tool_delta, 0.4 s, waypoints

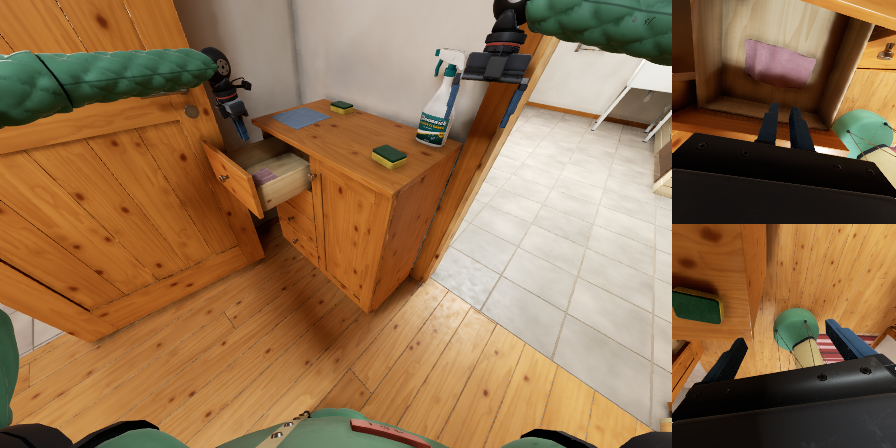R 328 191 554, -9 98 -20, 89 -1 -46, 110. L -328 331 790, 10 99 8, 69 -1 -72, 17. Camera 1220, 0 70 72, 100 0 0

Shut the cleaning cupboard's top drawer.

R499500500500500500500 L414547492498535502483
